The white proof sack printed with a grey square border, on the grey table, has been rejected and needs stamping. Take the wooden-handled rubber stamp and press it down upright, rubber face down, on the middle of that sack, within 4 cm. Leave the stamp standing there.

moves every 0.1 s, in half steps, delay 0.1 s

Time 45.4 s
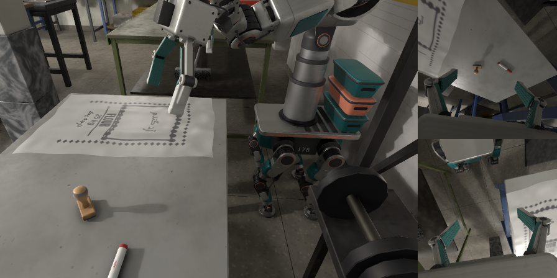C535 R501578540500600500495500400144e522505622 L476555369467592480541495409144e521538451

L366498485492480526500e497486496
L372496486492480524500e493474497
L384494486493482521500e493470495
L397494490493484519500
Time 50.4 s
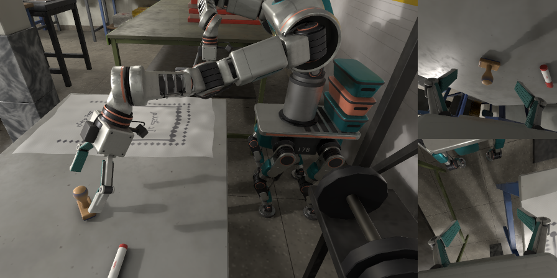C535 R501618540501600500495500400144e500536623 L428610360455583467559500419144e497579453

L493514493
hold
hold
hold
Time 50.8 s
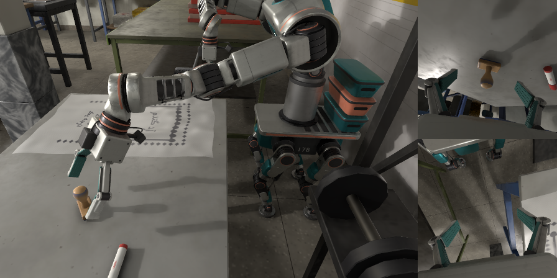C535 R501618540501600500495500400144e500536623 L427612359455583467559500419144e498579451

L500502500500500500460
L500502500500500500460
L500502500500500500460
hold
L500500500500500500460
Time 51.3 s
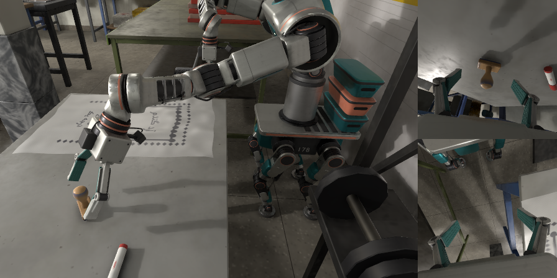C535 R501618540501600500495500400144e500536623 L427613359455583467559500419129e498579451

L500500500500500500460
L500500500500500500460
L500500500500500500460
L500500500500500500460
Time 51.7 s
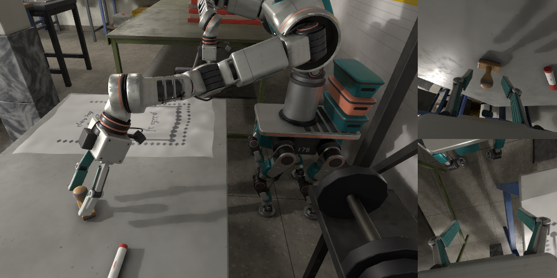C535 R501618540501600500495500400144e500536623 L427613359455583467559500419065e498579451

L500500500500500500465
hold
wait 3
R500492500500500502500 L496492501500500502500
R498476500501500504500e516462497 L496470499501500504500e506462501
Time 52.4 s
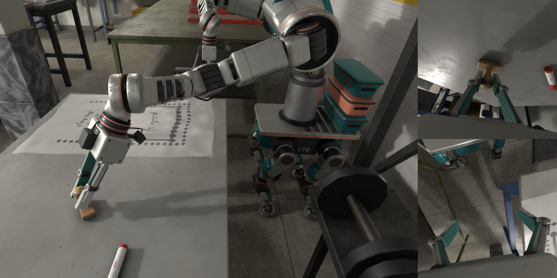C535 R501618540501600500495500400144e500536623 L427613359455583467559500419029e498579451

R498454500e532432495 L496444499e514426500
R498432500501500504500e543410493 L498420500501500504500e522400497
R502428500500500502500e546410495 L502420502500500502500e527398494
R500440500e542424495 L502440502e531410491
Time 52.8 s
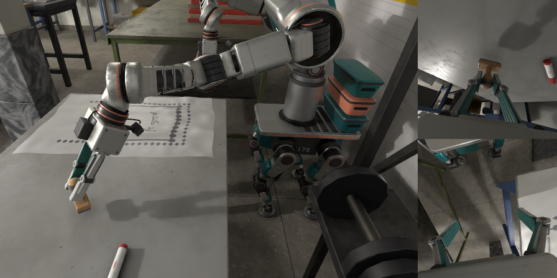C535 R500610540498600501495501400144e505526622 L426603359452581467559502419029e499569451

R498450500e538434496 L500454500e533420489
R500452500e536440494 L502454500e536424484
R502454500e536440494 L502456500e537424480
R502460500500500498500e533444493 L502466500500500498500e539428476
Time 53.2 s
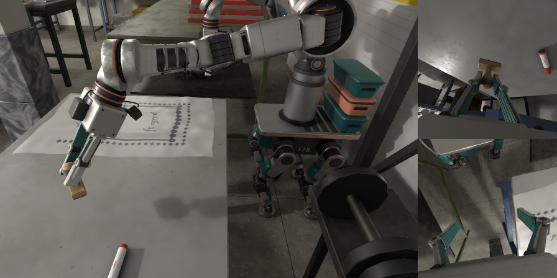C535 R500600540498600501495501400144e511513621 L426593359452581467559502419029e505554449

R502472500499500496500e529454491 L500482500499500496500e540434471
R502488500e519472493 L500498502499500496500e532454475
R502500500499500496500e510490496 L502508500499500496500
hold
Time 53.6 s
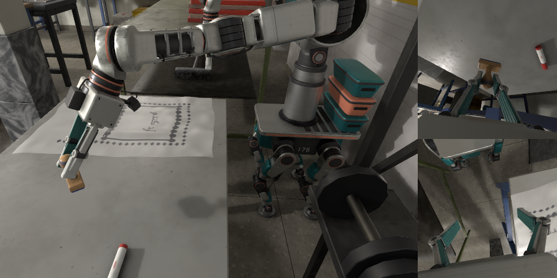C535 R501595540499600501495501400144e517505619 L426589359453582467559501419029e512542444

R498502500 L498502500
hold
hold
hold
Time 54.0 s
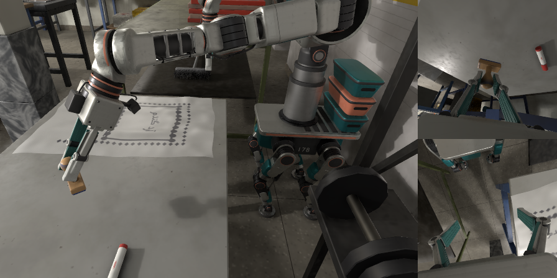C535 R501596540501600500495500400144e517505619 L426591359454583467559500419029e512542444

hold
Le503514495
Le509524491
Le512532486
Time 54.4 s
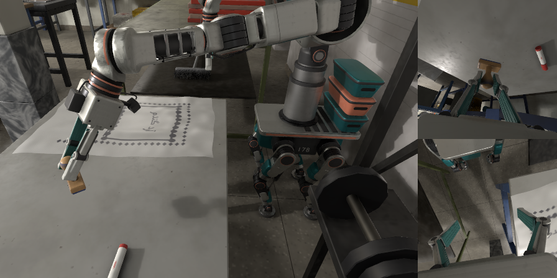C535 R501596540501600500495500400144e517505619 L426590359454583467559500419029e512542444

Le512532484
Le513532482
L500498500e515530479
Le517526477
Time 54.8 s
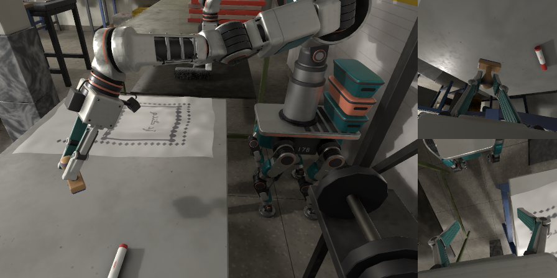C535 R501596540501600500495500400144e517505619 L426590359455583466559500420029e514548441

L500500502e515524481
L499500516500510502500e506528501
L497500535500518502500
L497502559500526500500
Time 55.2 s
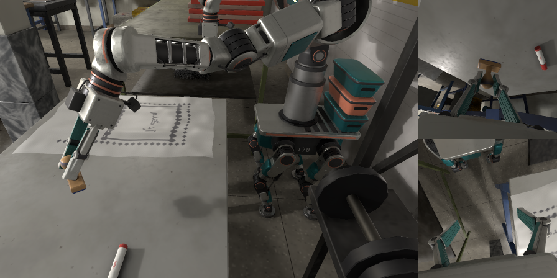C535 R501595540501600500495500400144e517505619 L426590359454582467558500419029e517552438

L498502579498530498500
L500502603498536498500
L501500621498540498500
L501500634498544500500e505562568
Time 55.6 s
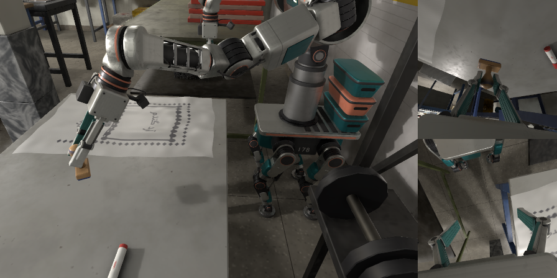C535 R501595540501600500495500400144e517505619 L426590372449582474544499410029e516561447

L502500639498546498500e510560563
L502500641500548498500e513552555
L500500644500548498500e512544551
L502498641500548498500e513538544
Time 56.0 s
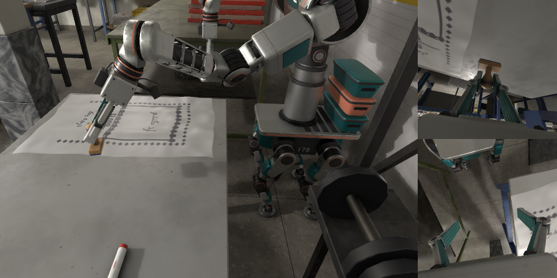C535 R501595540501600500495500400144e517505619 L427590395444582487519497402029e517572459

L504496641500548498500e514534540
L504496641500548500500e514530536
L502498643500548500500e514528536
L500500644500544498500e512524539
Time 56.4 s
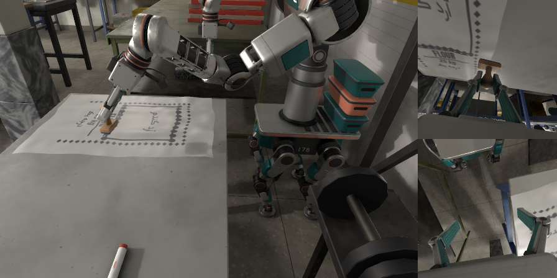C535 R501595540501600500495500400144e517505619 L427590419442582502491496400029e520578467

L500500642498540498500e510520539
L498502642500536498500e511518543
L500506638500532500500e514520538
L500524626500524500500e518526540
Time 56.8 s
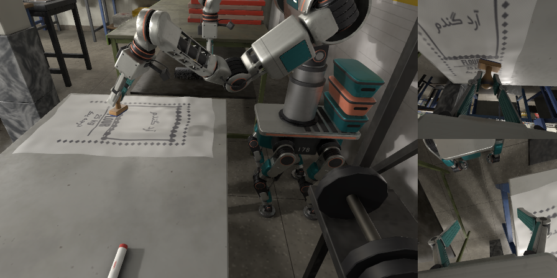C535 R501595540501600500495500400144e517505619 L427590440444582513470495405029e522582474

L501544607500516500500e527534540
L502564577e530538536
L504574548e533538527
L503572522e530536511
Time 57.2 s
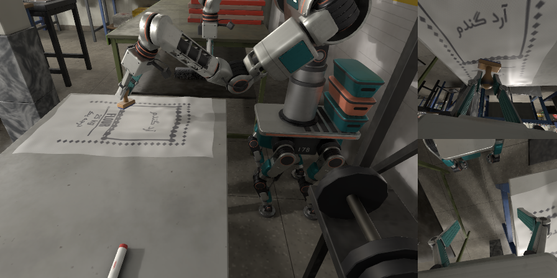C535 R501595540501600500495500400144e517505619 L427596462447582520457495410029e526588481

L503562508e525528506
L502548502
L500534502
L500520502
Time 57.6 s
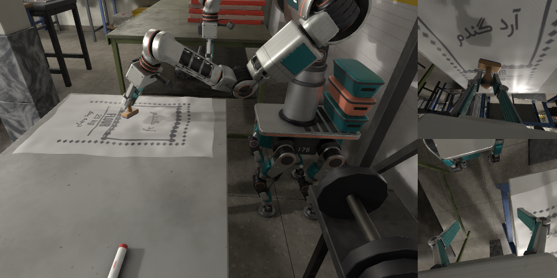C535 R501595540500600500495500400144e517505619 L428607465447582521457495410029e531593483

hold
hold
hold
hold
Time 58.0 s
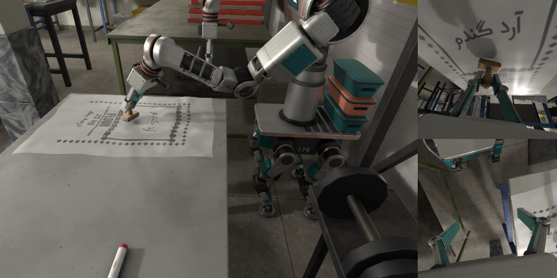C535 R501595540500600500495500400144e517505619 L428610465447582521457495410029e532594484

L500514500e504506489
L498524498e508510489
Le507508491
L498504498
hold
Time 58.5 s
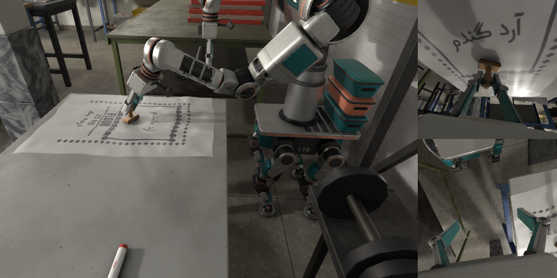C535 R501595540500600500495500400144e517505619 L428612465447582521457495410029e532595482

hold
L500500500500502500540
L500500500500502500540
L500500500500500500540
L498498500500500500535
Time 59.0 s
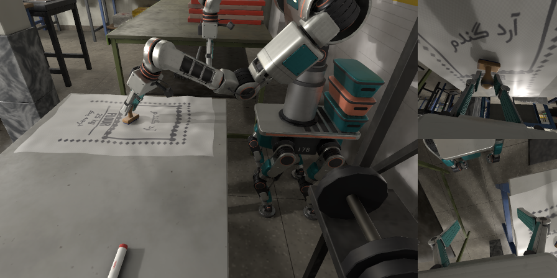C535 R501595540501600500495500400144e517505619 L428612465447582521456495410045e533595482

hold
hold
L502498500
L508486499
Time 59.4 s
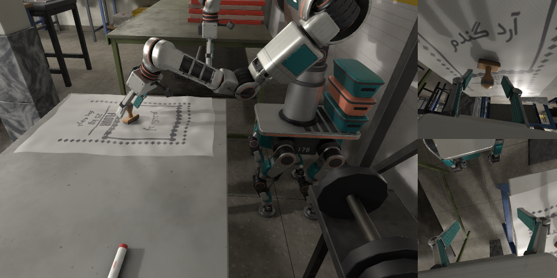C535 R501595540500600500495500400144e517505619 L428612465447582521456495410080e532594482

L515468496
L521446493
L525430490
L527416490
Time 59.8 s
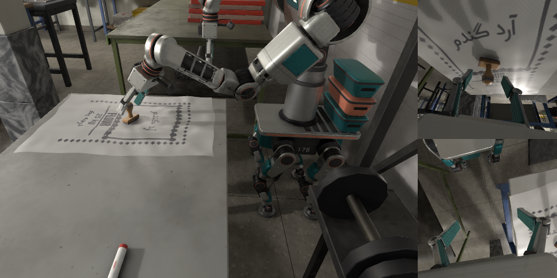C535 R501595540501600500495500400144e517505619 L430608465447582521456495410080e532595481

L527412492e486486448
L523414492e485482442
L521424491
L517436491
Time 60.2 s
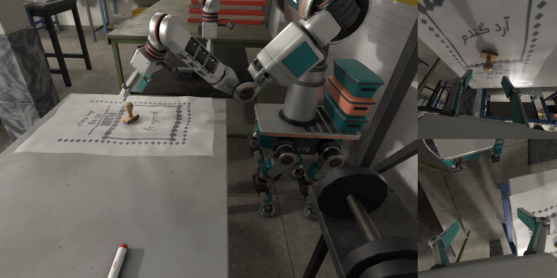C535 R501595540501600500495500400144e517505619 L434593463447582521457494410080e530593473

L515448494
L509466494
hold
hold
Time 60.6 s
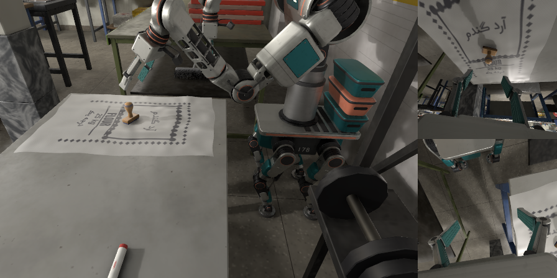C535 R501595540501600500495500400144e517505619 L437584462447582521457494410080e528590466

hold
hold
hold
hold
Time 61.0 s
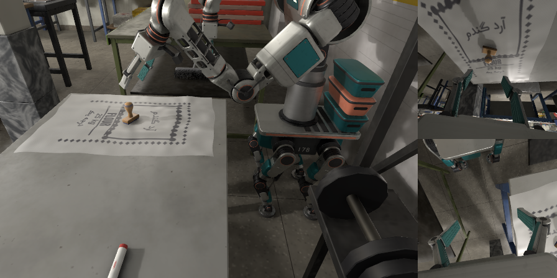C535 R501595540501600500495500400144e517505619 L437583462447582521456495410080e528589466

hold
hold
hold
hold
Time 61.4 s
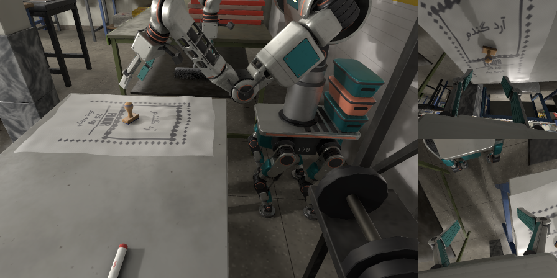C535 R501595540500600500495500400144e517505619 L437583461447582521456495410080e528589466

done
